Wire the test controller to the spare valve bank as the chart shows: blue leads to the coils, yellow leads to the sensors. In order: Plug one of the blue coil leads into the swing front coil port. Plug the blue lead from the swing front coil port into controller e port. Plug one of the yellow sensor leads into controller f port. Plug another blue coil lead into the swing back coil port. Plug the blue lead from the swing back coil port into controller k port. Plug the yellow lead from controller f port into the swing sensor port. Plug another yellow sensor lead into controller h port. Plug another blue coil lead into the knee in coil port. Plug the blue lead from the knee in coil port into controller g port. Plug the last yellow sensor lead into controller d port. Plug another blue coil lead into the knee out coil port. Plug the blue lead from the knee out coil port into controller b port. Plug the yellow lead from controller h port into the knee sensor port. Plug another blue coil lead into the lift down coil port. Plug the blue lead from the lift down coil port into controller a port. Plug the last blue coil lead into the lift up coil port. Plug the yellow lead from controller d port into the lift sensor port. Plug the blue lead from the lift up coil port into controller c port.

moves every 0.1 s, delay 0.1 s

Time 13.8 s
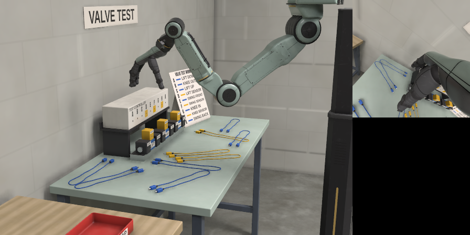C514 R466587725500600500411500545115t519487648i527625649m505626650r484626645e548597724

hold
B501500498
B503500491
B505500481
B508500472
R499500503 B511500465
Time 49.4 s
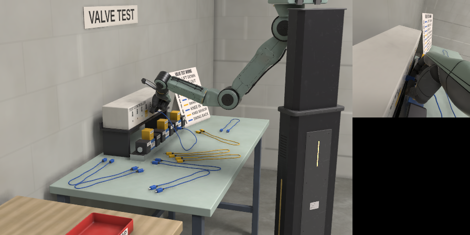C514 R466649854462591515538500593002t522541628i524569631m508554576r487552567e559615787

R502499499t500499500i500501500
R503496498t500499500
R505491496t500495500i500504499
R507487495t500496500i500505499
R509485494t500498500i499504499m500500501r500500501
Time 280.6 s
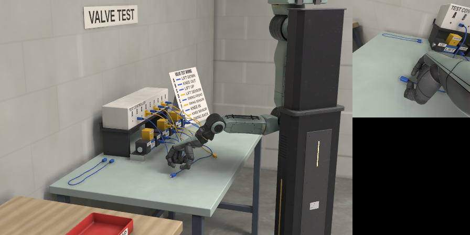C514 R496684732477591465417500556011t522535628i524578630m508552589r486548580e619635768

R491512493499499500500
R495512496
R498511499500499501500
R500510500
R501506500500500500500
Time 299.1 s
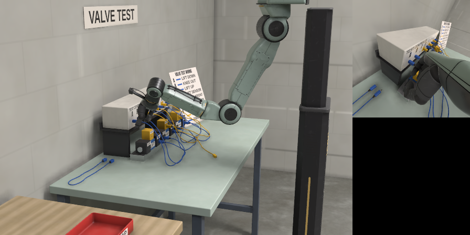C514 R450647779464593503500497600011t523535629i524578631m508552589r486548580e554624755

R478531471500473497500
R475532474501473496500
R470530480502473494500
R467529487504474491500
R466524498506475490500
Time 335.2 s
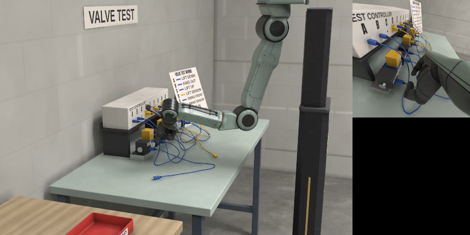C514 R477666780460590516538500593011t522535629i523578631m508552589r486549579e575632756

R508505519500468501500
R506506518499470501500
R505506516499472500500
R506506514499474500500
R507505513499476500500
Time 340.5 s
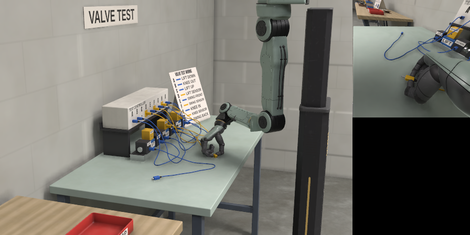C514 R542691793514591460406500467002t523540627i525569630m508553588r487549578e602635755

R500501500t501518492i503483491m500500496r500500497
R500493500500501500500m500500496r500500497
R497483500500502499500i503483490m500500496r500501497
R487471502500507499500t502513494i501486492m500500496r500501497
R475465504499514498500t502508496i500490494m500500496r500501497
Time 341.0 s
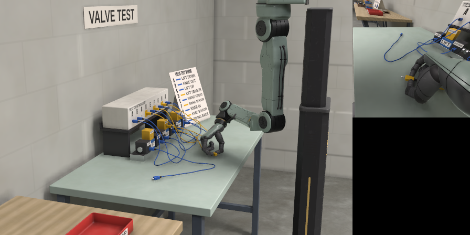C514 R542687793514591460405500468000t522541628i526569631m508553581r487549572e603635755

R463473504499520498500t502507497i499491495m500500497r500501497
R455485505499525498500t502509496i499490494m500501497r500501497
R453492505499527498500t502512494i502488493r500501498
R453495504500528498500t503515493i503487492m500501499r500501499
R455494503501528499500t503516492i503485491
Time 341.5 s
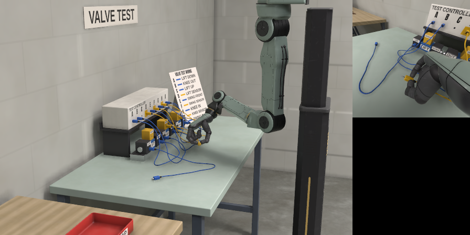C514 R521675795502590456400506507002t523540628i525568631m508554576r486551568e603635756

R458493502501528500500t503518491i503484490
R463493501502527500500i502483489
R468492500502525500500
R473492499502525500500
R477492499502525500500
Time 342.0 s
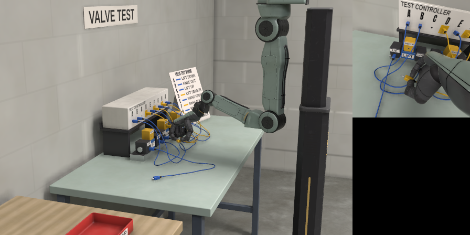C514 R498671797484591461417508555001t524541628i526568631m508554576r486552567e604635757

R481492498502524500500
R484493497502524500500
R487494497502525501500
R492495497502526501500
R495496496502526501500
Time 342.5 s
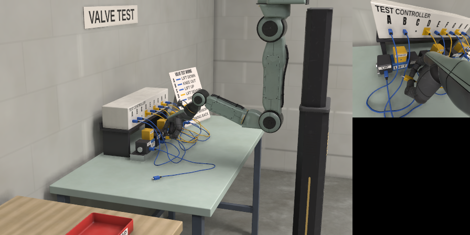C514 R487667796468592476451506587001t524541628i527568631m508554576r486552567e603635759

R496497496501527501500
R497498496501528501500
R497500496502529500500
R495500497502530500500
R492502499502527500500
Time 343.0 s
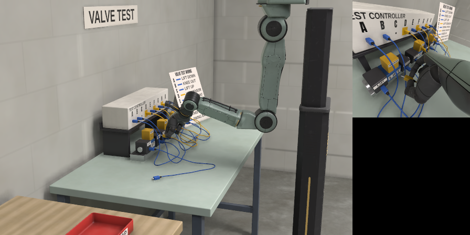C514 R484666795459591499503502600001t524541628i527568631m508554576r486552567e594635760

R488504501502521500500
R486505503501514500500
R487504504500507499500
R492503504t503517491i501484489
Rt500514493i500486492m500500499r500501499
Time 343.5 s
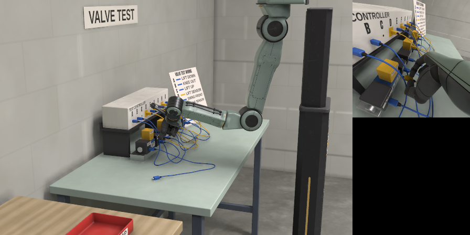C514 R478667797461591516537500593001t524541628i527568631m508554576r486552567e578633759

Rt500510496i500490495m500501499
Rt500509496m500500499
Ri502490495
Rm500500501r500499501
hold
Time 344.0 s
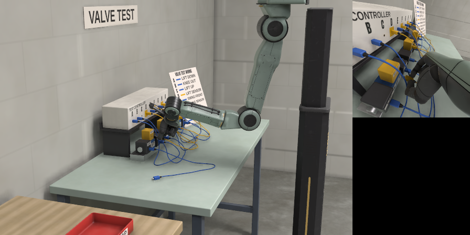C514 R478668797461591516537500593002t523540629i524568631m508554575r486553566e577632759

hold
R499499500498500497500
R498498500497501493500
R497497501496501488500
R496497501495501486500t501511495i502489494
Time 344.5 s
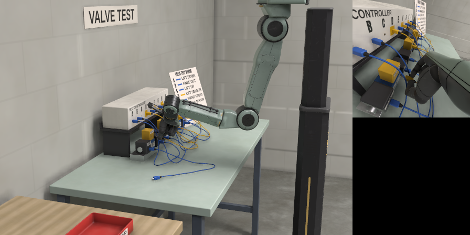C514 R477667797466593514537500593002t522540629i524568631m508555576r486552567e574632760

R496497501496501489500
R498498501497501493500
R500498501498501496500t501509496i502490495
R500499500
hold
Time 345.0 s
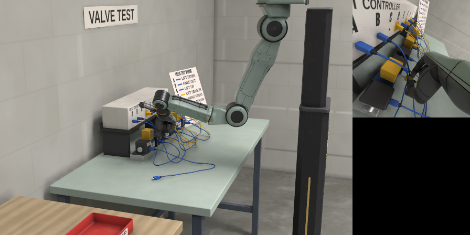C514 R477666797483598508539500592002t522540629i524568631m508555576r486552567e563628761

hold
hold
R499500501501502500500
R497500502501504500500
R495500502
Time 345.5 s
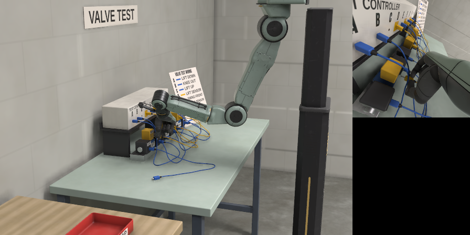C514 R476666797483598509541499591002t522540629i525568631m508555576r486552567e562628761

R494500502500501500500
R493500502
R494500502
R496500501
Rt502511495i502488494
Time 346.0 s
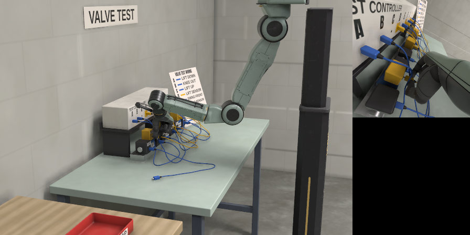C514 R474666798483598509543499590002t522541629i524568631m508555576r486552567e559626761

Rt502513494i503486493
Rt502515493i503485491
Rt503517492i503483490
Rt503518491i500481489
Rt503519490i501481488
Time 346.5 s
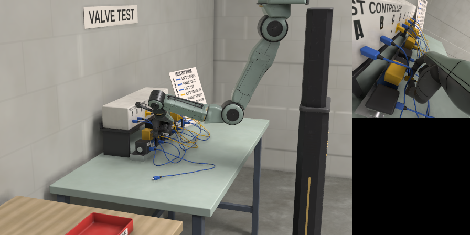C514 R473666799483598509543499590001t521541629i525568632m508555576r486552567e558626761

R499500500t504518490i504481488
Rt504520489i504479487
hold
hold
hold
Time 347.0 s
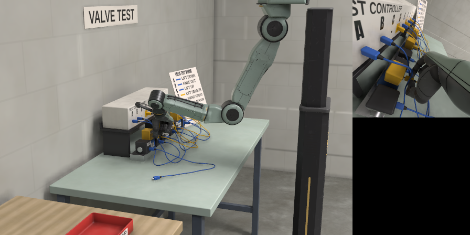C514 R474666799483598509543499590001t521541629i526568632m508555576r486552567e558626761

R497501501501498503500
R496502502502496506500
R495501502501496505500
R493500501
R490499500
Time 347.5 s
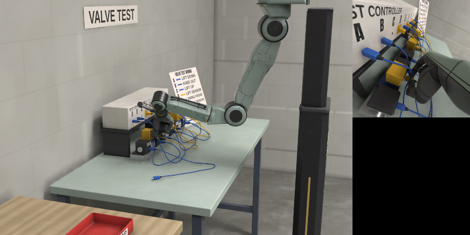C514 R473667799477597510539500592001t520542629i526568632m508555576r486552567e562628761

R488498500
R489500500
R490502500
R492502501
R493502503
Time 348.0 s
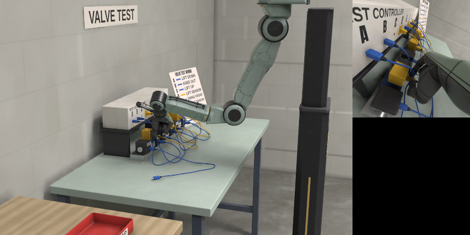C514 R471667800477597510540500592000t518542628i525569633m508555576r486552567e560627761

R493500504
R493498503
R491497502
R490497501
R491499501
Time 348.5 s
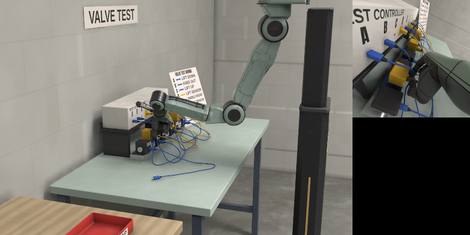C514 R471666800477597510540500592000t517542628i525569633m508555576r486552567e560627761

R491501501
hold
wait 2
R492500500
R492499499
R491501499
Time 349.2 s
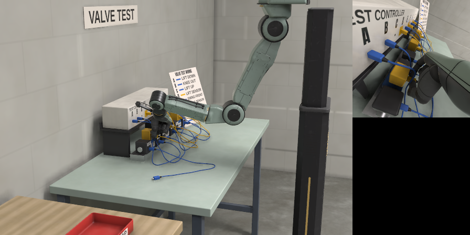C514 R470666800477597510540500592000t517542628i525569633m508555576r486552567e559627761

R491503499
R493503502
R495503504
R495501504
R495498504
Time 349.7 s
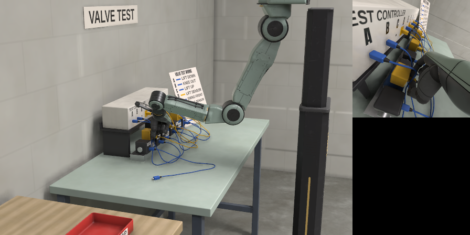C514 R469667800477597510539500592000t518542628i525569633m508555576r486552567e559627761

R493497503
R492497501
R492498501
R491500502
hold
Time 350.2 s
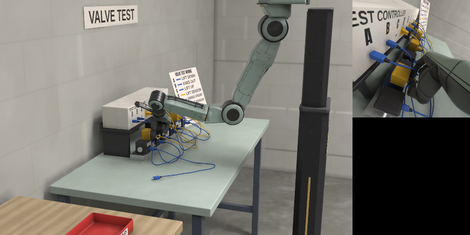C514 R469666800477597510540500592000t517542628i525569633m508555576r486552567e559626761

hold
hold
R496500501t507517491i503481487m500499501r500500501
R500500500t506508496i501492493m500499506r500498505
R501500500t505497500i499504497m500498509r500497509
Rt504493500i498509498m500500507r500500508
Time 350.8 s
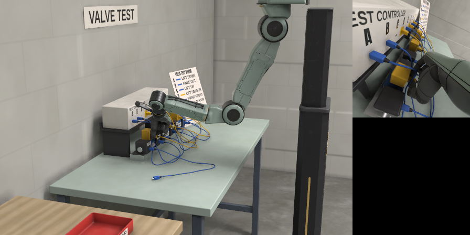C514 R470666800476597510539500592000t518542628i525569632m508554578r486551569e559627761

R502497500t504493501i498510499m500500507r500499507
R504495498t502494501m500500506
R505491496i500501500
R506487495
R508486494
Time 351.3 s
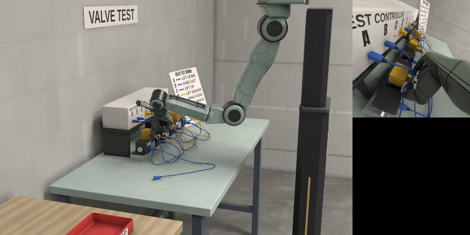C514 R471664799477597510539500592013t523533629i523579630m508553589r487548579e560627761

R510486494
R510490495
R508494496t500501500
R504497498
Rt499502500
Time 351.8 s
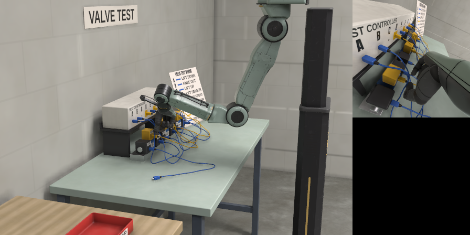C514 R476658796477597510539500592013t523533629i523578630m508553590r487548579e564628760

R500500500
hold
hold
R504496496501499500500
R507493490501496501500
R507499479501490503500
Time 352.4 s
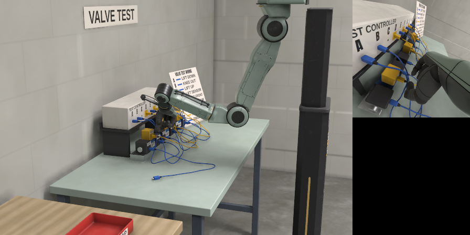C514 R477657795477597510538499592011t522535629i523578630m508553590r487548579e564629760

R506509469501483505500
R503518462501479507500
R500525459501478507500
R498527457500478507500
R498527455499478507500
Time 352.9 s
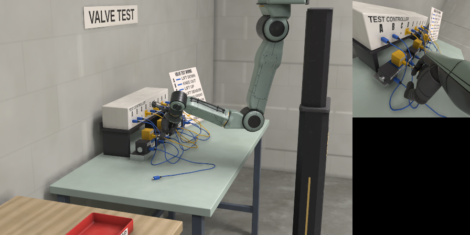C514 R478663778466594504508499600011t522535629i523578630m508553590r487548579e582633757

R501523452498480506500
R505518449498482504500
R509511446499484502500
R512506445499485501500
R513505447499484500500
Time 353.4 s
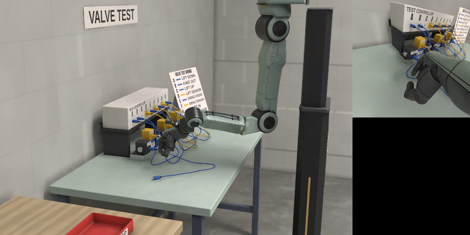C514 R479674750459591489472499596011t522535629i523578630m508553590r487548579e595635758

R511506451499484500500
R506511460498486500500
R501516471498489499500
R498515483499494499500
R496511492
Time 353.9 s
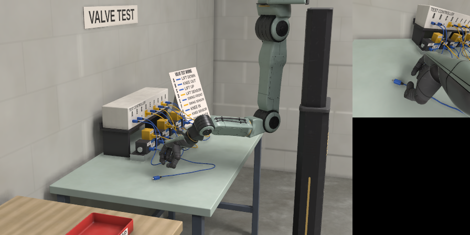C514 R484679725464591478448499585011t522535629i523578630m508553590r487548579e597635758

R497506497
hold
hold
hold
hold
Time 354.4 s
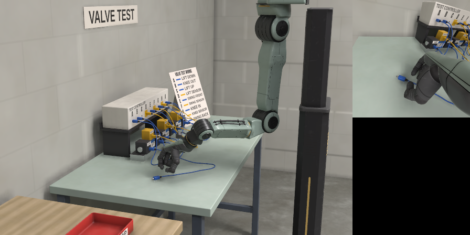C514 R483682723464591477447500585011t522535629i523578630m508553590r487548579e596635758

R494503499500499500500
R488506497
R485509496500499500500
R486511496
R490512497
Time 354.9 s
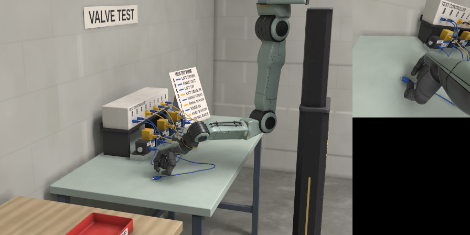C514 R478685722465591477445500584011t522535629i523578630m508553590r487548579e593635756

R494513499
R497512500
R500509500
R500505500
hold
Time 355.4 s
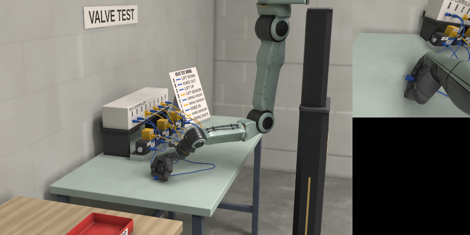C514 R475691721464590477445500584011t522536628i523578630m508553590r487548579e590634754

hold
Rt500499500
Rt500501500i500498500m500500498r500500499
Rt500504499i500496499m500499496r500500496
Ri501496499
Rm500500496r500500496
Rt499502500i500498500m500500496r500500497
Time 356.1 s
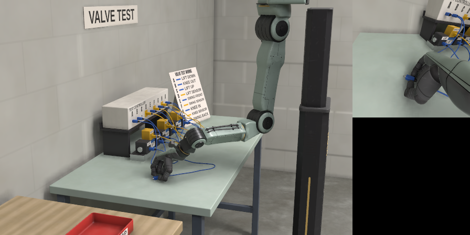C514 R475691721464591477445500584006t523538627i524574629m508552586r487548576e590634754

Rt500508498i501493497m500500496r500500497
Rt501514495i502487494m500500496r500501497
Rt502515494i503486494m500500496r500501497
Rt502515494m500500497r500501497
Rt501516493i502485492m500501497r500501497
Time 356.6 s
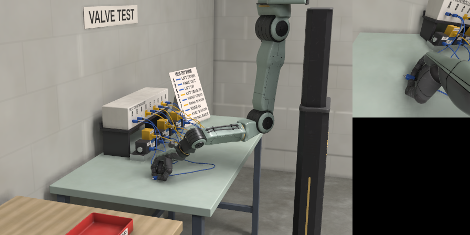C514 R475691721464591477445500584000t523542627i525571629m508552580r487549571e590634754

Rt501516492i501484491r500501498
Rt502517492m500501498r500502498
Rm500501499
hold
hold
R501494502
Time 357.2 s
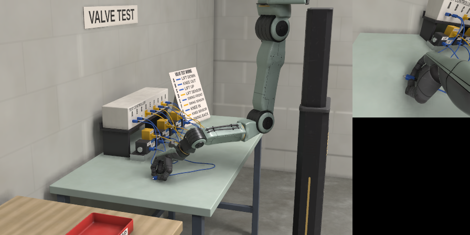C514 R475691721464590477445500584001t523543627i524571630m508554576r486552567e590634754

R501483506
R501470518501503500500t502515493i503485492m500500499
R504462532502507501500t501510495i502488494r500500499
R504462543502510501500t501507497i501491496
R504465551502511500500t502509496i501490494
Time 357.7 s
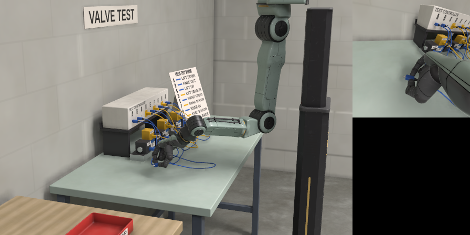C514 R476677732462591481451498587000t522543628i525571630m508554575r487552567e592635756

R503468556502512500500t502511495i502488493
R502471557502513500500t502513493i502486492r500500501
R501472557501514500500t502515492i503485491
R500472558501514500500t503516491i504483490
R498472558501514500500
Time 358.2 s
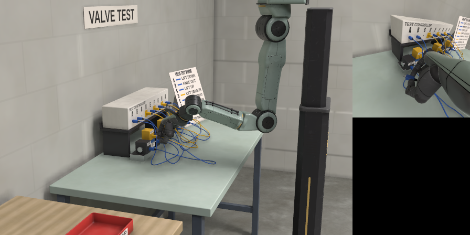C514 R477660763459591491473497596000t522543628i525571630m508554575r486552567e594635758

R497473558501514499500t503518491i504482490
R495473558500515499500
R494474558499516500500
R494476559499517500500
R493481559498518500500
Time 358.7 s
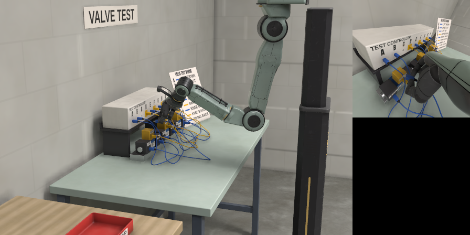C514 R475645795458591501500499600000t523543628i524571631m508554575r486552567e582633760

R490491557497520500500
R487503552496521501500
R481514539497517501500
R476518524498512501500
R479514513500507501500
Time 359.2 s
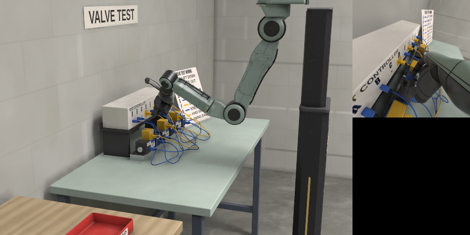C514 R468646822459591508533507594000t523543628i524571631m508554575r486552567e563628768

R485507507
R492503503
hold
R500500500t502514493i503485491
Rt501510496i502489494m500501499r500501499
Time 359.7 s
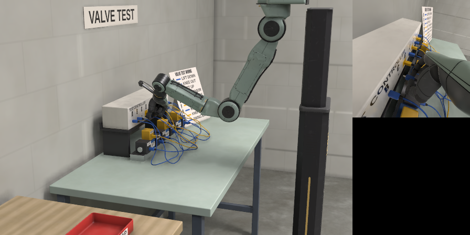C514 R462649825459591510537507593000t523543628i524571631m508554575r486552567e557625770

Rt501507497i502491495
hold
Rm500500501r500499500
hold
R499500500
R496499501
